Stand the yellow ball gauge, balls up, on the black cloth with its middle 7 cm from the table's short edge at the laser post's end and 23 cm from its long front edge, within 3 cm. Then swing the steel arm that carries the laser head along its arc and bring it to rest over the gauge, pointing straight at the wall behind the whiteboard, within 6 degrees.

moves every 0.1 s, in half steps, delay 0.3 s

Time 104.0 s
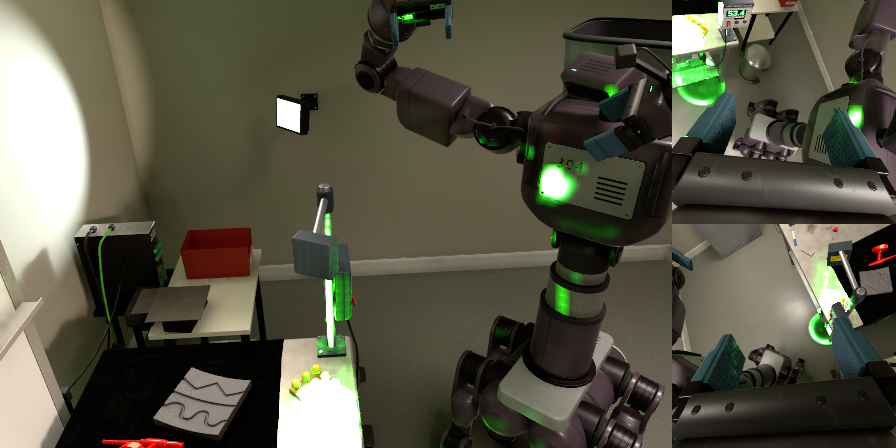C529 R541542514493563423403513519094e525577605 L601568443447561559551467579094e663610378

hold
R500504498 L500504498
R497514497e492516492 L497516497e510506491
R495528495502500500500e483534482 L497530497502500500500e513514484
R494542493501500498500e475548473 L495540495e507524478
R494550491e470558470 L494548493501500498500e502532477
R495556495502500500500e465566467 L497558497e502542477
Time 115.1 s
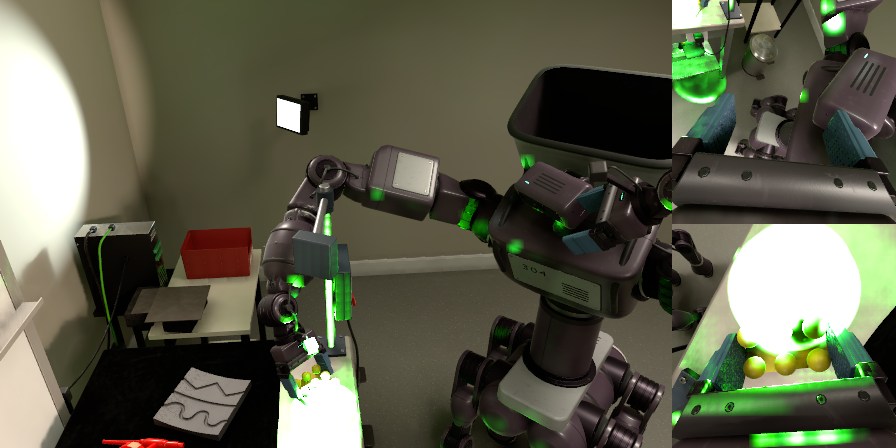C529 R481713451539584461429500429083e489628537 L601611443447561559551467580094e651638352

R500490500
R500478500
R500466500
R500460500
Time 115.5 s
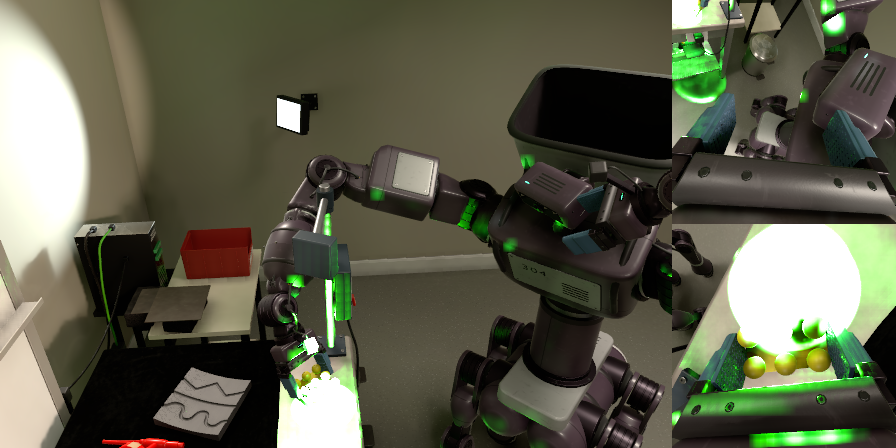C529 R481713451539584461429500429083e489628537 L601611443447561559551467579094e651638352

R500466500
R500474500
R500486500
hold
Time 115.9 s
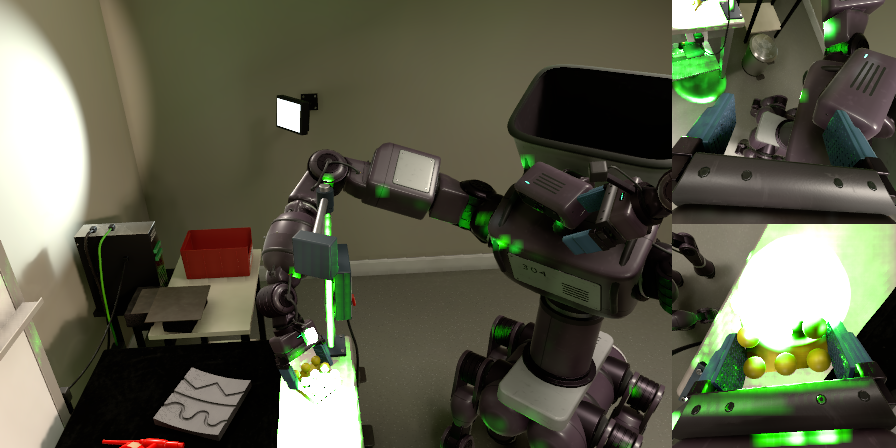C529 R481706451539584461429500429083e490625540 L601611443447561559551467580094e651638352

hold
hold
hold
hold
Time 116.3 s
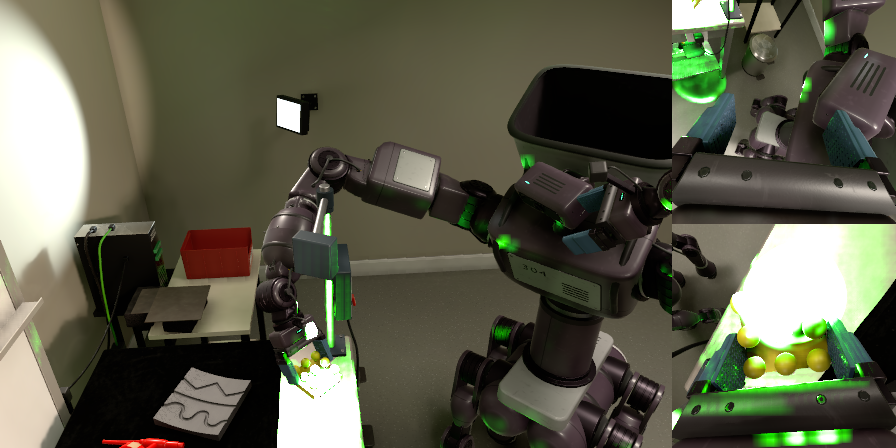C529 R481703451539584461429500429083e490624541 L601611443447561559551467579094e651638352

R500500498
hold
hold
hold
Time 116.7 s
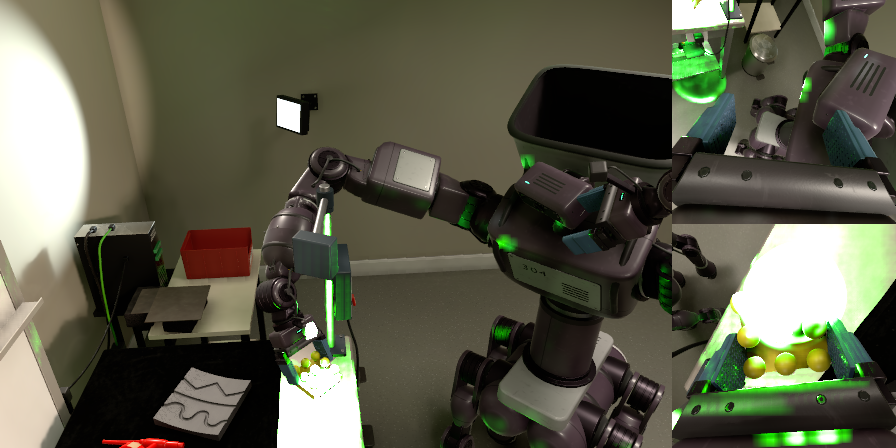C529 R481703451539584461429500429083e490624541 L601611443447561559551467580094e651638352

R485496508500506500500
R469492516500512500500
R452490522498522500500
R441490527500530500500
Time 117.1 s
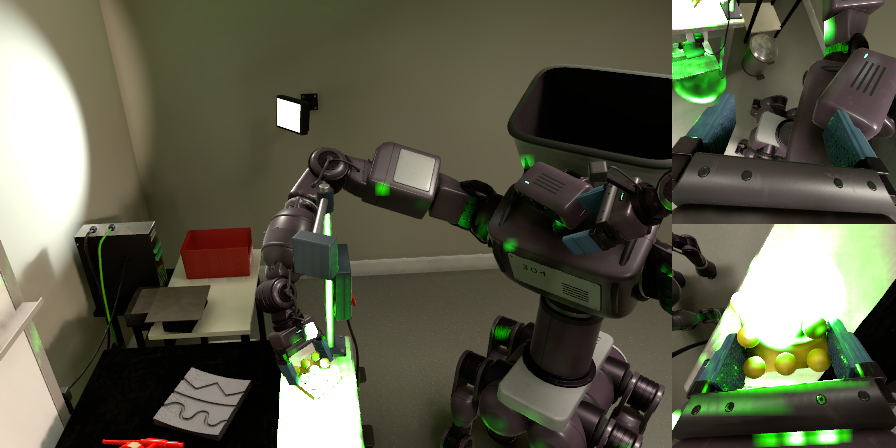C529 R480703451539584461429500430083e490624541 L601611443447561559551467579094e651638352

R436490532500534500500
R435492539500538500500
R437496545500540500500
R442500547498540500500
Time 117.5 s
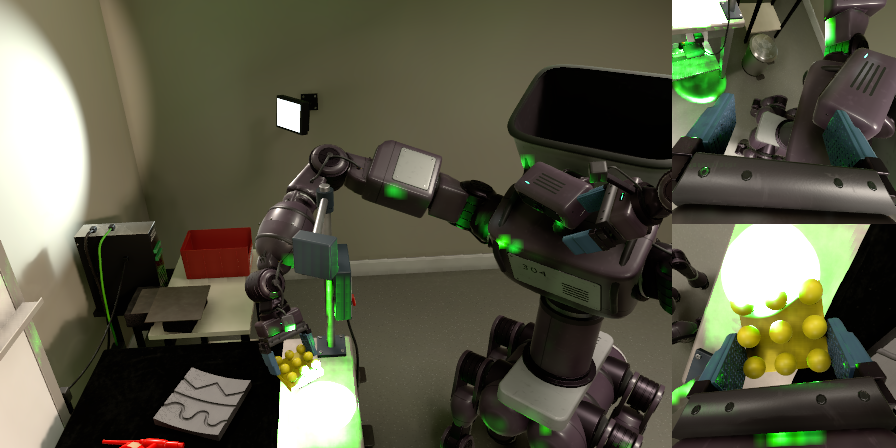C529 R469701456531584455417501444083e491624545 L601611443447561559551467580094e651638352

R445506553500538500500
R448510556500538500500
R455520559500536502500
R462530555500532502500
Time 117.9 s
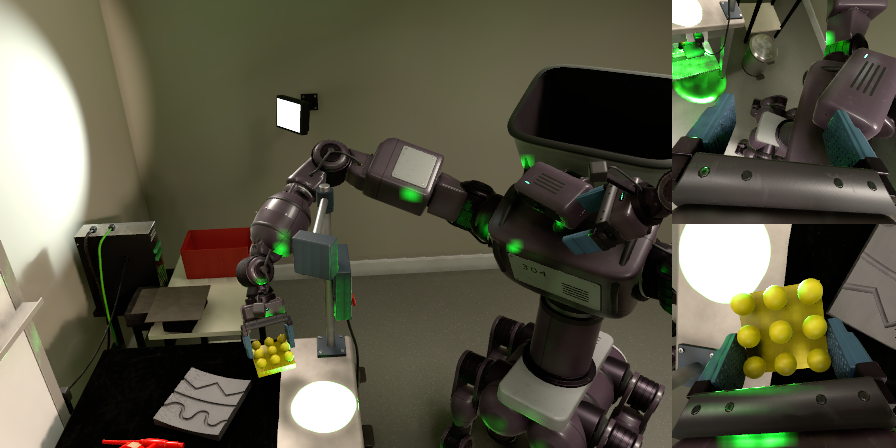C529 R456701466517583447405501470083e492624553 L601611443447561559551467579094e651638352

R477536539500522500500
R487538522500512500500
R494534510
R499528504500502500511
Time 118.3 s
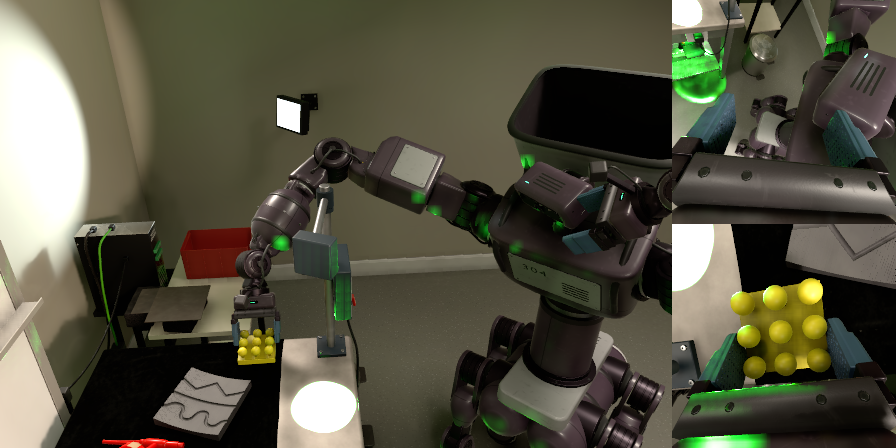C529 R447706477503583445400500495083e494625561 L601611443447561559551467580094e651638352

R500516502
hold
hold
hold
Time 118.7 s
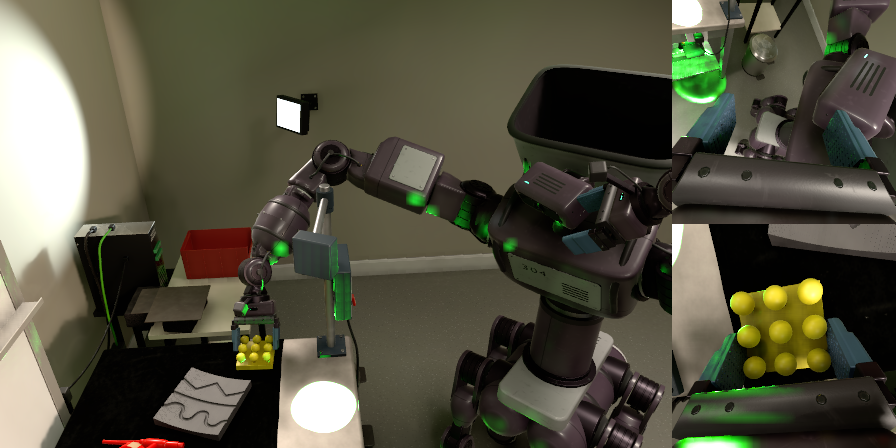C529 R446713480501583445400501499083e493626560 L601611443447561559551467580094e651638352

hold
hold
hold
R500484508
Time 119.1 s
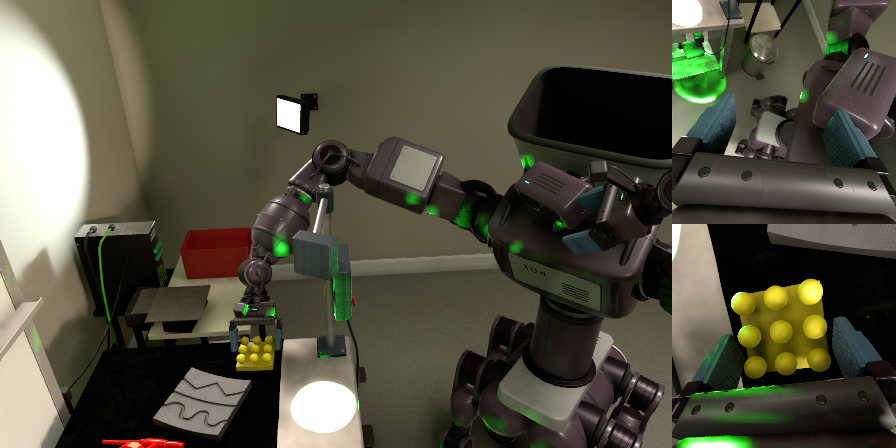C529 R446713480501583445400500499094e493626559 L601611443447561559551467579094e651638352

R500466518
R497444519501498498500
R494426508505496495500
R488414478508496490500
R484408452510496489500
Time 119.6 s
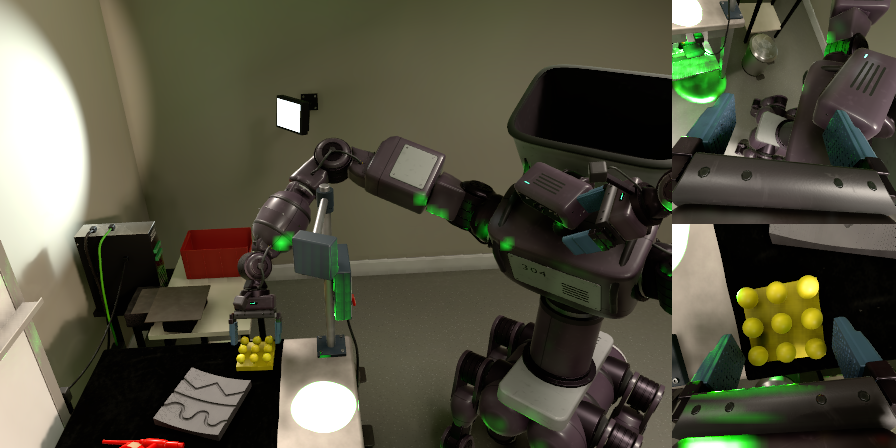C529 R446708482501583445400501498094e494626563 L601611443447561559551467580094e651638352

R485404440510496489500
R488402443510498491500e491480447
R494398450509500494500
R499398455509502494500
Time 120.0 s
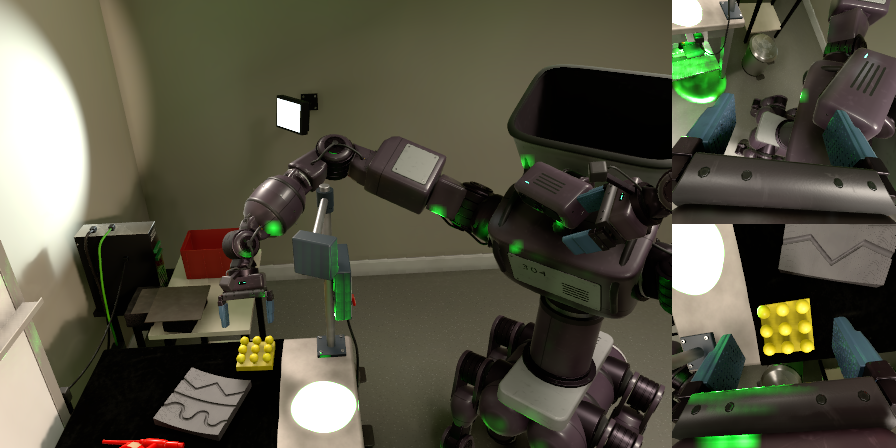C529 R443689476509586450400508495094e495623562 L601611443447561559551467579094e651638352

R505392462507504496500
R511392468508504498500
R519392477506504500500
R526392481504504501500
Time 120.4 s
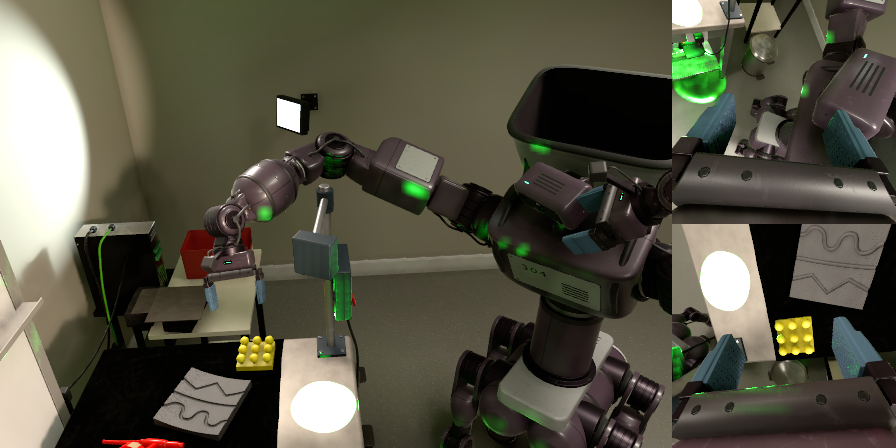C529 R442667466513589456401513496094e494618552 L601611443447561559551467580094e651638352

R534394487504506501500
R541396492504506501460e511478501
R549400496505506503500
R555404499503506503500
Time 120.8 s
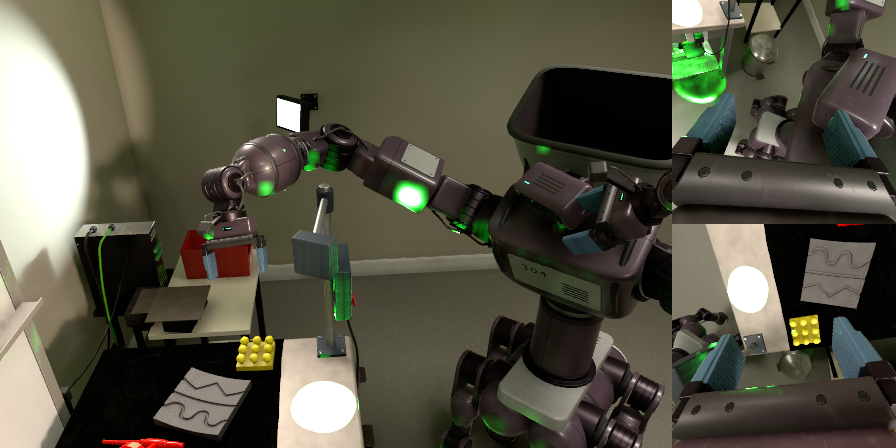C529 R447643461512590459401513500094e495611548 L601611443447561559551467579094e651638352

R566406500503504503500
R573412503503504503500
R579420501501504504500
R584430500501504504500
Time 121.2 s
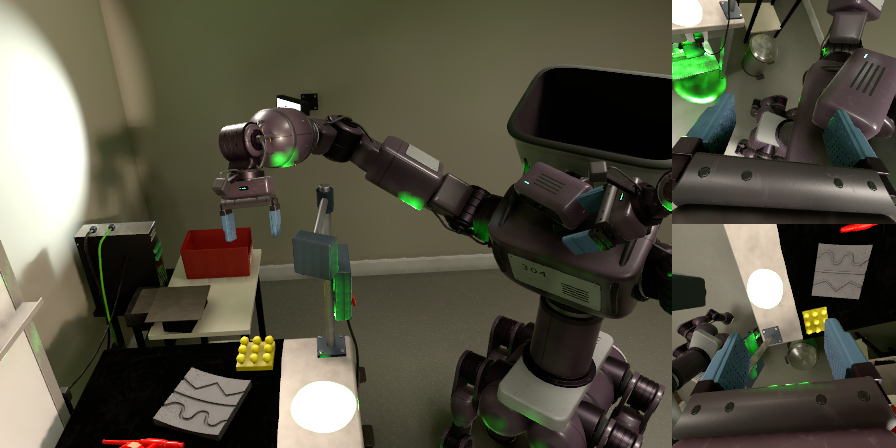C529 R458622461508592461401511505071e498606549 L601611443447561559551467579094e651638352

R588446497501502504500
R584466491501502504500
R561492489
R534514487e496506501
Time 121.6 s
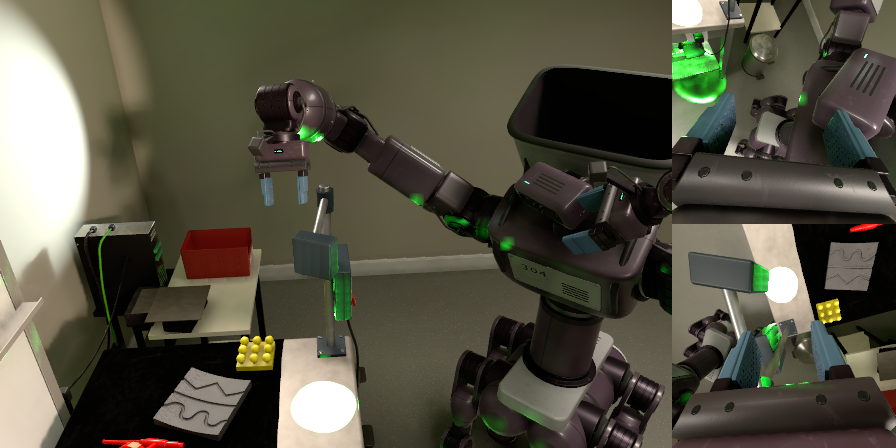C529 R476605462504592462401507508054e502601552 L601611443447561559551467579094e651638352

R514516490
R503506497500500500500
hold
hold
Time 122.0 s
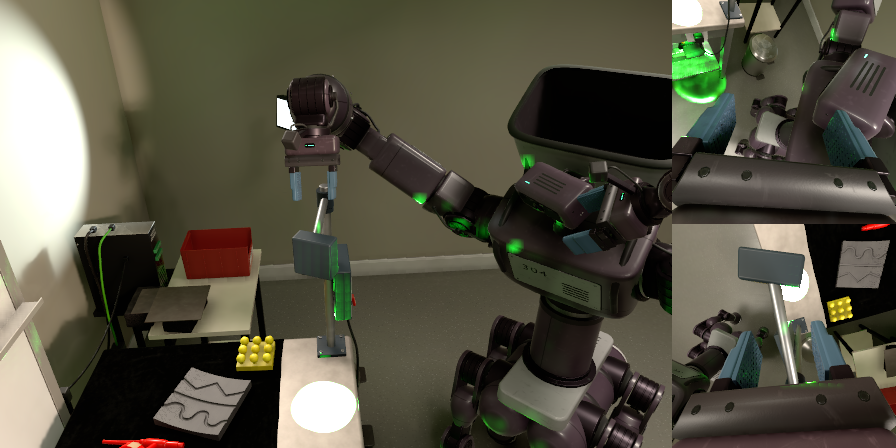C529 R487604459502593463401506509054e503600553 L601611443447561559551466579094e651638352

R499512496
R502526491500498500500
R503538487
R504546484500498500500
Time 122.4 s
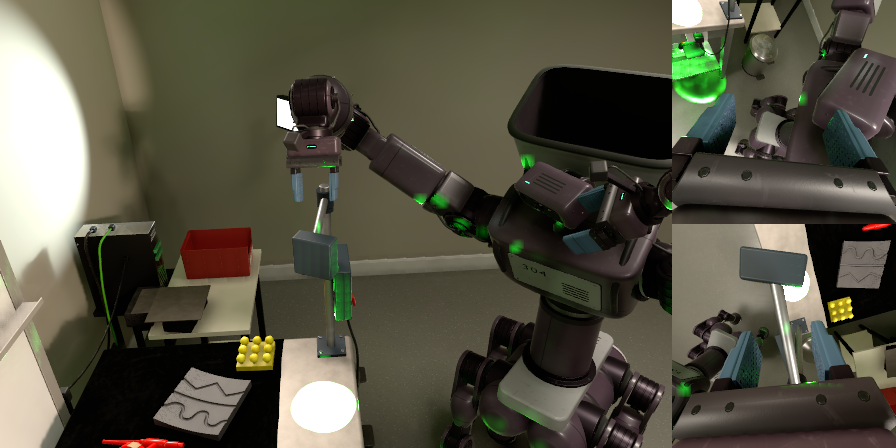C529 R488605459502593462401506509054e502600553 L601611443447561559551467580094e651638352

R502548483
R502542485
R501532487
R502522491
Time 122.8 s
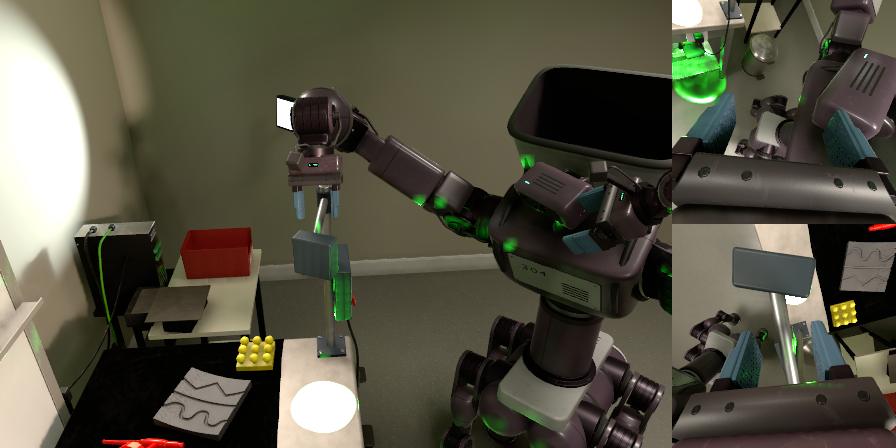C529 R488614456502593463400506508054e501602553 L601611443447561559551467580094e651638352

R501512496500498500500
R500504498
hold
R500500500500500500460
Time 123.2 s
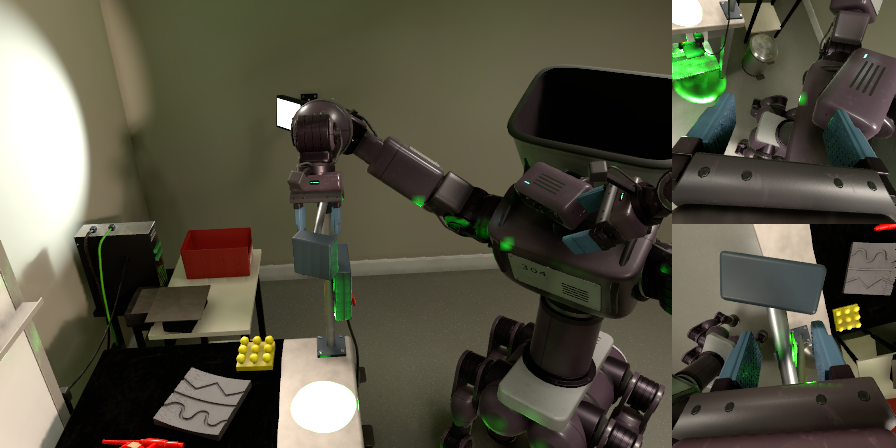C529 R489620454502593463400506508054e501603553 L601611443447561559551467580094e651638352

R500500500500500500460
R500500500500500500460
hold
R500500500500500500461
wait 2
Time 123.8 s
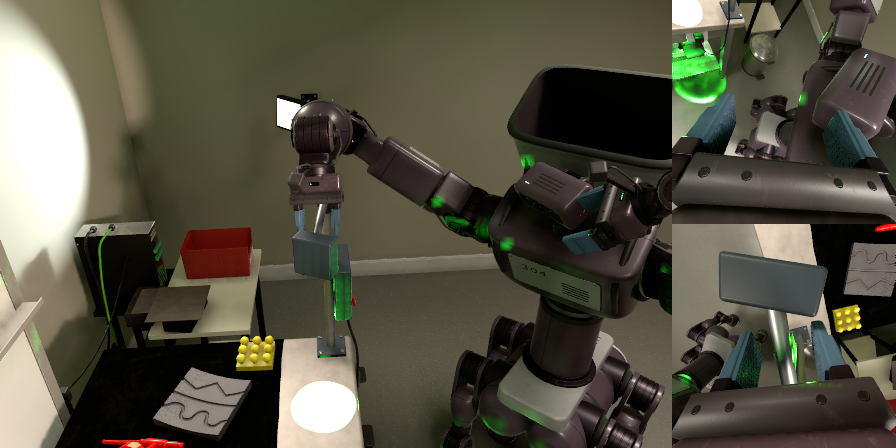C529 R489620454503593463400506507052e501603553 L601611443447561559551467580094e651638352

hold
R500500500500500500500
R496500501500504500496
R488500501500510500500
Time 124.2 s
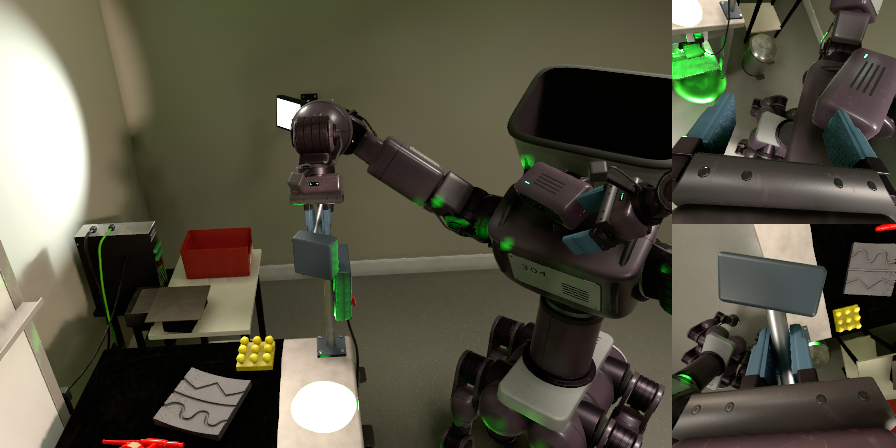C529 R489620454503593463400506508016e501603553 L601611443447561559551467580094e651638352

R480500503500518500500
R474500504500524500500
R467500508500530500500
R464500511500534500500
R460500514500538500500
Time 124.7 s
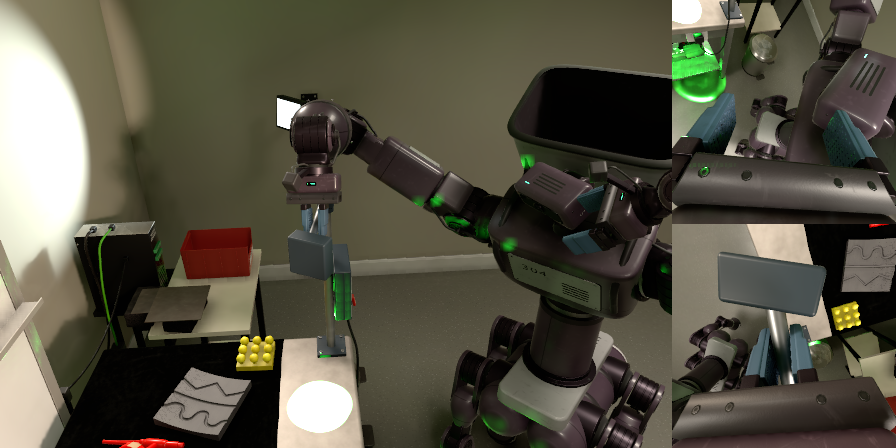C529 R486620454500593463401506515016e501603553 L601611443447561559551467579094e651638352

R461500518500538500500
R464500519500538502500
R465500523500538502500
R465500525500538500500e496510509
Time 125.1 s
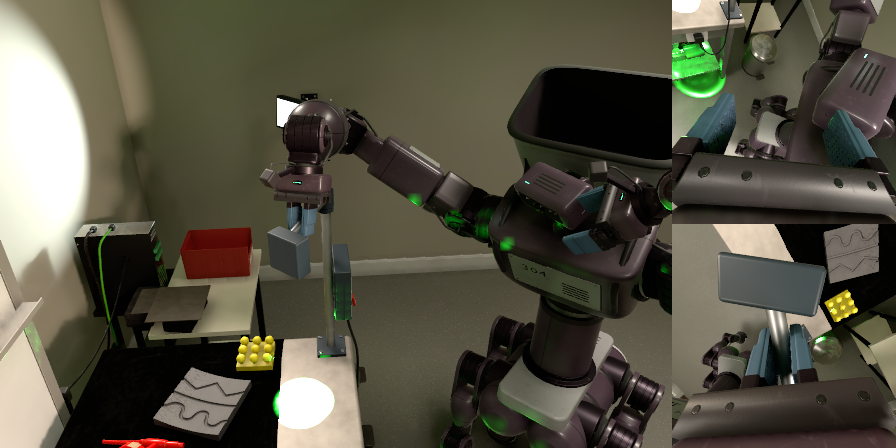C529 R479620456491593464408506539016e501603554 L601611443447561559551467580094e651638352

R468500529500540500500
R470500530500540500500
R473500531500538500500
R475500533500538500500
